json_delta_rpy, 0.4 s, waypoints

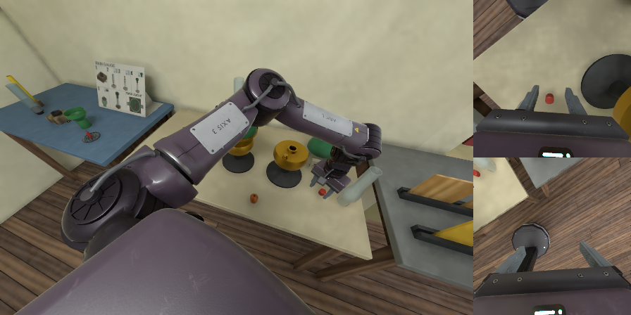R 353 -330 352, 0 0 -100, 0 -100 0, 110. L 566 42 85, 0 0 -100, 22 98 0, 52. Base. Head 44 48. Camera 110 54 631, 48 47 -74, 69 -72 0

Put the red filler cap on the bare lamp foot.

{"right": {"position": {"x": 0.2, "y": -0.5, "z": -0.2}}, "left": {"position": {"x": -0.4, "y": 0.2, "z": -4.4}, "rotation": {"roll": 0.0, "pitch": -0.1, "yaw": 0.0}}, "base": {"forward": -0.2, "left": 0.1, "turn_left": 0.0}}
